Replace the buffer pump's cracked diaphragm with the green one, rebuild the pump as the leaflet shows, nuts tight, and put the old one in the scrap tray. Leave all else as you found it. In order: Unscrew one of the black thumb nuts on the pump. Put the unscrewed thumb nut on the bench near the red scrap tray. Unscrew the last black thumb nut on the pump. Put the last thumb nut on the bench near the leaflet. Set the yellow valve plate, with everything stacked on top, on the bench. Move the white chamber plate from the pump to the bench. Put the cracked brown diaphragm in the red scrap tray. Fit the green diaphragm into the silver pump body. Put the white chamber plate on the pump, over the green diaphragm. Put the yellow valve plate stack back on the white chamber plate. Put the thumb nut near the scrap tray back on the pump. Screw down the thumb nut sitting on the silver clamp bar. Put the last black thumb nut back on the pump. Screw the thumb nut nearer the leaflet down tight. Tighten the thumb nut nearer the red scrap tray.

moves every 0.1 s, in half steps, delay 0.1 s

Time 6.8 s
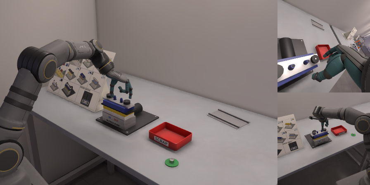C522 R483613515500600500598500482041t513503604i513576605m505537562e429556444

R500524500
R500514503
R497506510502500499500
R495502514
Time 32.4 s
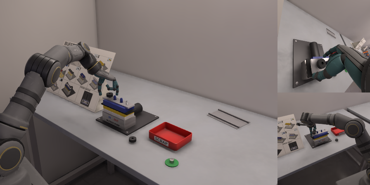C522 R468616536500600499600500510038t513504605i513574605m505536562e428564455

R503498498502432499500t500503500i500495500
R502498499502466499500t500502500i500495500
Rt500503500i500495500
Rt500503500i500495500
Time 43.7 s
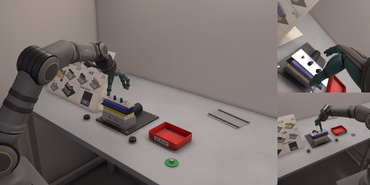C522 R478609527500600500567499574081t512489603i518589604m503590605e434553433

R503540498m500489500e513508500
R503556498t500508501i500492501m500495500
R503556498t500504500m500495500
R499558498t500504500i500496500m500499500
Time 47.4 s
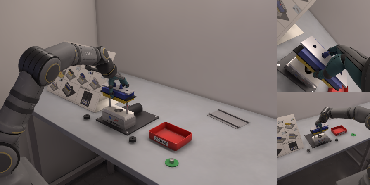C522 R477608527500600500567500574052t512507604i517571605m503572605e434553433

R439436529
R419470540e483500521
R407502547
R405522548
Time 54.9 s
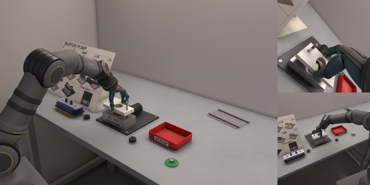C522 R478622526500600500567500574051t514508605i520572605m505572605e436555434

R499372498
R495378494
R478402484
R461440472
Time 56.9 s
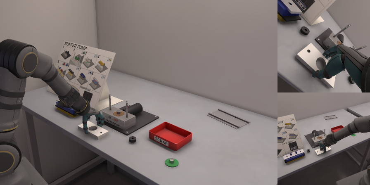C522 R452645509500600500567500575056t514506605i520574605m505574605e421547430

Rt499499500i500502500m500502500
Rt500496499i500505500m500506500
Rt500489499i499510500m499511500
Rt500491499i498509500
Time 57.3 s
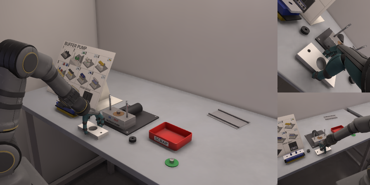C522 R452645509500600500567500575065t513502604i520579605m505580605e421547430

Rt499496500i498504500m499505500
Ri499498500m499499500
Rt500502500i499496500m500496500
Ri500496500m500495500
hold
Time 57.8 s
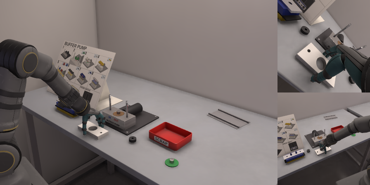C522 R452645509500600500567500575072t513497604i518582605m504583605e421547430

Ri500499500
hold
R503494500t500505501i500498500m500497500
R508464504t500511501i500492500m500492500
R519432511t500514500i500488500m500488500
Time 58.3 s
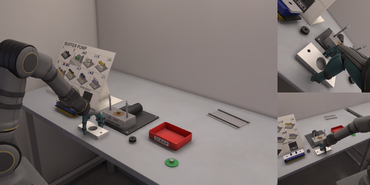C522 R452644509500600500567500575066t513500604i518578605m504579605e421547429

R542416528i500488500m500488500e510498480
R568422546t500510500i500488500m500488500
R589436560t500503500i500497500m500498500
R596450565t501520496i499487497m500494498
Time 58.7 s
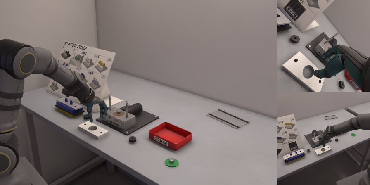C522 R461630515500600500567500575038t513514604i518564606m504564605e426548428

R592462560t500501500i500496500m500496500
R580474552t499502500
R552486531t501512497i500491498m500494499
R524494514t500499500i500501500m500499500
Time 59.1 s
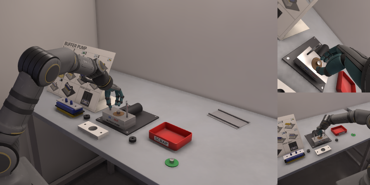C522 R477624526499600500567501575027t513520604i518559605m504560605e438555433

hold
Rt499492502
hold
R502504499
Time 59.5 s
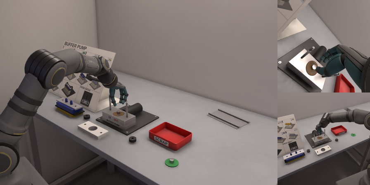C522 R478623527500600500567500575026t513521604i518559605m504559605e438556434

R499524498501502502500
R499546498
R499552498
R500542500
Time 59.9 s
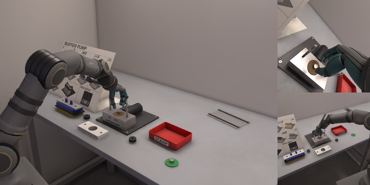C522 R478627527499600500567500574028t513519605i518559605m504559605e438556435

R500524500
hold
hold
Rt500504500i500498500m500498500
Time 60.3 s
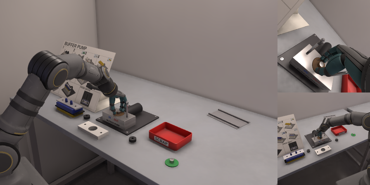C522 R478633527499600500567500574028t513519605i518559605m504559605e439557436

R502498499t500506500i500496500m500496500
Rt500506500m500496500
Rt500505500i500496500m500496500
Rt500505500i500496500m500496500
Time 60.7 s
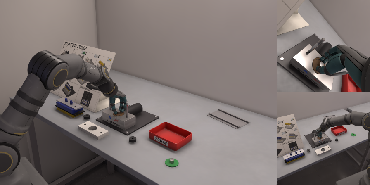C522 R478633527499600501567500574018t513525605i518555605m504555605e439557436

Rt500504500i500496500m500496500
Rt500505500i500496500m500495500
Rt500500499i500496500m500495500
Ri500496500m500495500
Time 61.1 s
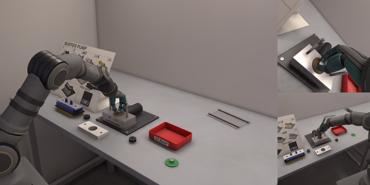C522 R478633527499600501567500574011t513527605i518551605m504551605e439557436

Rt500505499i500499500m500500499
Rt501510498i500498499m500500499
Rt501513497i500497498m500500499
Rt501511497m500498499
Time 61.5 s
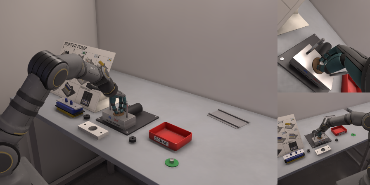C522 R478633527499600500567500574010t513529605i518551605m504551605e439557436

Rt500507498
hold
Rt500506498i499497499
hold
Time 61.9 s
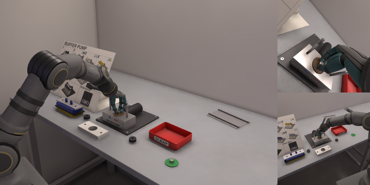C522 R478633527499600500567500574010t513529604i518551605m504551605e439557436

hold
hold
R502458499500506500500e497494490
R506418498500512500500
R514382492500520500500
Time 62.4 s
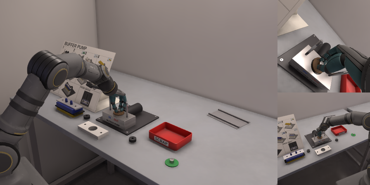C522 R478626527500600501570500572010t513529604i517551605m504551605e438556435

R525378483500528500500
R547388469500536500500
R570410456500542500500t500507498i500496499m500497499
R592452442500546500500t500508498i500495499
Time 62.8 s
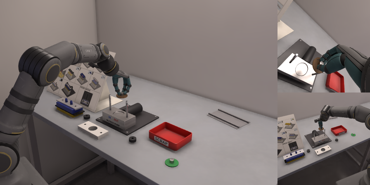C522 R485606522500600501583500556010t513529604i517551605m504551605e434553433

R604492435500550500500t500509498
R609528431498552501500t500508498i500496499
R605550434498552501500t500506498i500497499
R601566437499548498500t500507498i500496499e539530511
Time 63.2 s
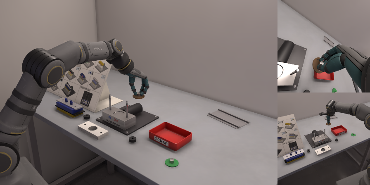C522 R504608510499600501596501527010t513529605i518551605m503551605e438556434

R595574439499546498500t501508498e543534513
R593580441499544498500t501509497i500495498e544540514
R587584446500540500500m500496498e543544517
R578580450502532499500e539544515
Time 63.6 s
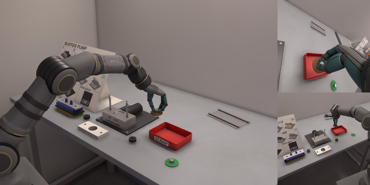C522 R521622499499600501600501499009t513530604i518551605m503551605e446563436

R564570458502524499500e533540510
R540544474
Rt500507498i499496499m500497499
Rt500506498i499497499
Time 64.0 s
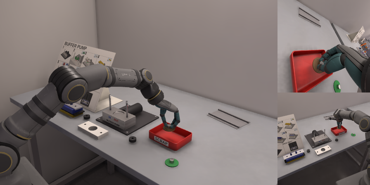C522 R530632494500600501599501488009t513529604i518551605m503551605e451569438

hold
hold
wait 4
R506530501
R513556500499500498500
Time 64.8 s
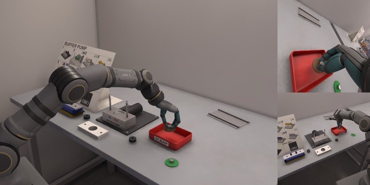C522 R530632494500600501599500489010t513529604i517551605m503551605e451569438

R513566500
R507550499t500504499m500498499
R502528499t500501500i500499500m500499500
R500512500500500500500t500499500i500501500m500501500
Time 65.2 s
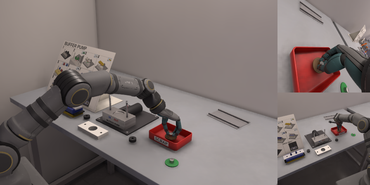C522 R532642494500600501599500488010t513529604i517551605m503551605e453572440

R500502500t500499500i500502500m500502500
Rt500498500i500502500m500502500
Rt500498500i500503500m500503500
Rt500494500i500506500m500506500
Rt500494500i500505500
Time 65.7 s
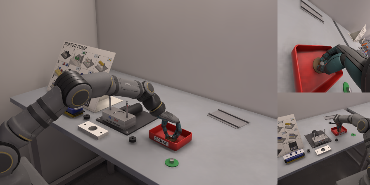C522 R532644494500600501599500488015t513526605i517554605m503554605e453573440

hold
Rt500497500
hold
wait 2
R499468493500494500500t500499500i500501500m501501500
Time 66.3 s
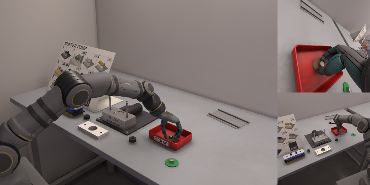C522 R532643494500600501599500488026t512520605i517558605m503559605e453573440

R499438483500486500500
R495426454500472500500
R492444425498460501500
R490470399498448501500
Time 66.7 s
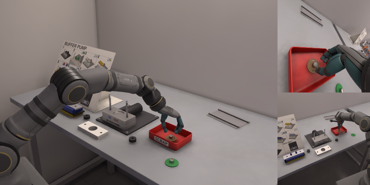C522 R531634489501600500600499500027t512520605i518559605m504559605e450564431

R490494389498442501500e479456388
R489512382501440502500
R489522385501444502500
R492524398500454500500
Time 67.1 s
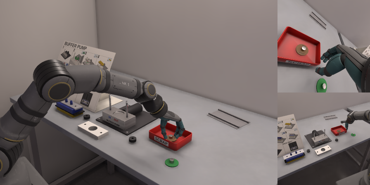C522 R529633469500600500594500535027t512520605i518559605m504560605e447558411

R494524416500466500500
R495516448501480502500
hold
hold
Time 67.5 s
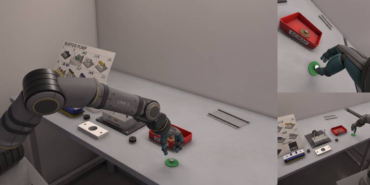C522 R528637456500600500585500552027t512520605i518559605m504560605e446560400

hold
hold
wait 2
R502502499
hold
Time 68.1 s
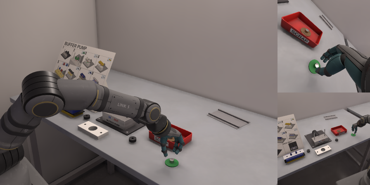C522 R528637455500600500585500553027t512520605i518559605m504560605e446560400

hold
hold
R505516504
R509532505497500500500
R508540504
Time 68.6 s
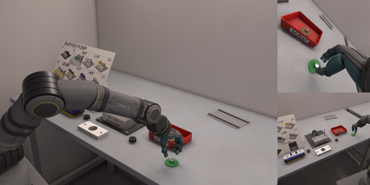C522 R528639455500600500585500553027t512520605i518559605m504560605e448561400

R504534502
R500520500
hold
R500502500
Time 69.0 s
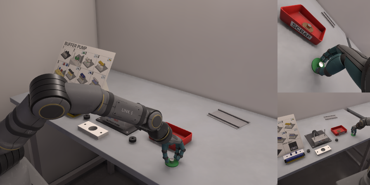C522 R529644456500600499585501553027t512520605i518559605m504560605e450562402

Rt500503500i500498500m500498500
Rt500506500i500496500m500495500
hold
Rt500505500i500496500m500495500
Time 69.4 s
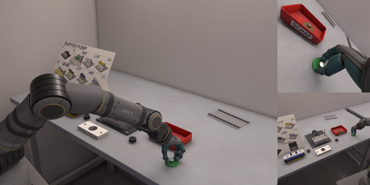C522 R529644456500600499585501553021t512523605i517557605m504557605e450562402

Rt500505500i500496500m500495500
Rt500504500i500496500m500495500
Rt500505500i500496500m500495500
Rt500500499i500496500m499500500
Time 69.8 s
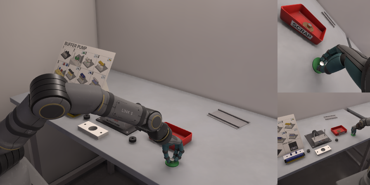C522 R529644456500600499585501553013t512527605i517553605m504552605e450562402

Ri500496500
Rt501505498i500499499m500498499
Rt501511498i500497499m500496499
Rt501508499i500499499m500497499
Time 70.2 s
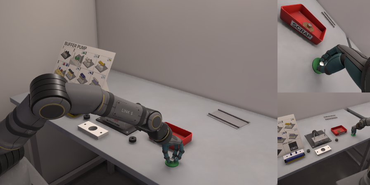C522 R529644456500600499585501553011t513527604i518551605m503551605e450562402

Rt500505499
Rt500505499i500497499
Rt500506498
hold
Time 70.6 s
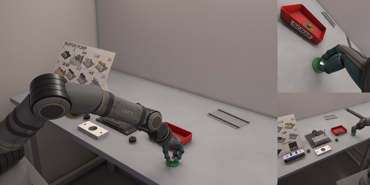C522 R529644456500600499585501553010t513529605i518551605m503551605e450562402

hold
R491466515500498500500
R479434532
R465406550500496500500
R455400563500494500500
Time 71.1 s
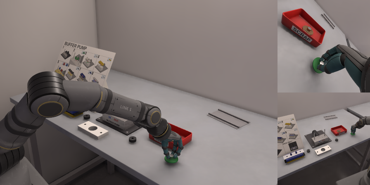C522 R527637459500600499585500553010t513529604i518552605m503551605e445558403

R451400571500494500500e461468518
R448400573500492500500t500507498i499496499m501496499
R448404576501492502500i499495499
R444406578501492502500t501508497m501496498
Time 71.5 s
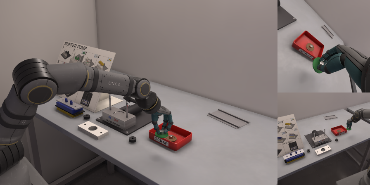C522 R518619472501600499582500557010t513529604i518551605m503551606e438553407

R442410582500492500500i500495498
R441412584500490500500t500506499i500497499
R439418585500490500500m500497499
R437422589501490502500
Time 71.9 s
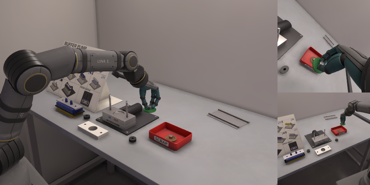C522 R507602487501600499579500561010t513528604i518551605m504551605e434550413

R434432591498490501500
R431442597498490501500e512508541
R429464601500490500500
R428490603500490500500
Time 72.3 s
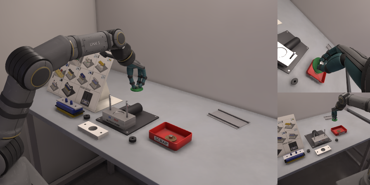C522 R494590504500600498575501566010t513529605i518551605m504551605e435551421

R433530597500492500500t501507498i500496499
R439564585500492500500
R453596564501492502500i500497499
R467614546502492499500i500496498
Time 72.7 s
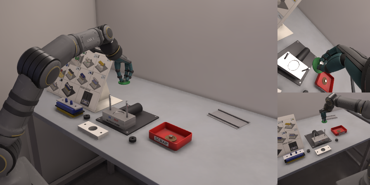C522 R482597521500600498571501570010t513529605i518551605m504551605e437553429

R479626529502492499500t500508497m500496498e521520517
R486628518500492500500i499495498
R492620509501494502500
R495604504501496502500
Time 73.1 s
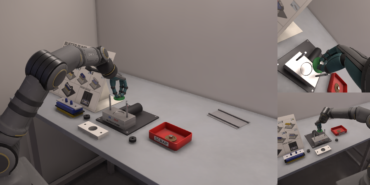C522 R478619527500600498568501573009t513529604i518551605m503551605e441557433

R498568501i500496499
hold
R502506499t501506498i500497499m500497499
hold
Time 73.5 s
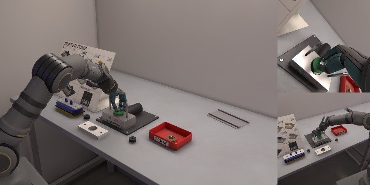C522 R478631527500600499567501574009t513529604i518551605m503551605e442559435

hold
hold
hold
R502498499
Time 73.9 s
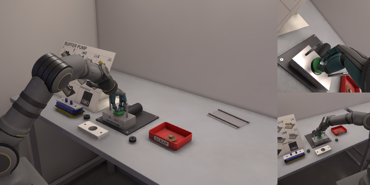C522 R478631527500600499567501574010t513529604i518551605m503551605e442559435

R502496499
hold
R502498499
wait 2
R500502497
R499506496
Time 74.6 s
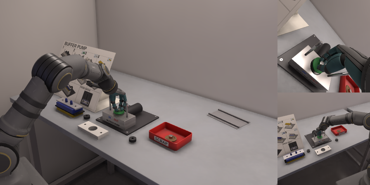C522 R478631527500600499567501574010t513529604i518551605m503551605e442559435

R500508497502500499500t500506499
R502508499
R500506500
R498504501
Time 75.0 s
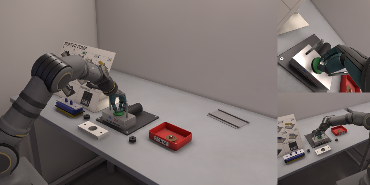C522 R478632527500600499567500574010t513529605i518551605m503551605e442559435

R497502500
R498502497
R499502496
R504502495
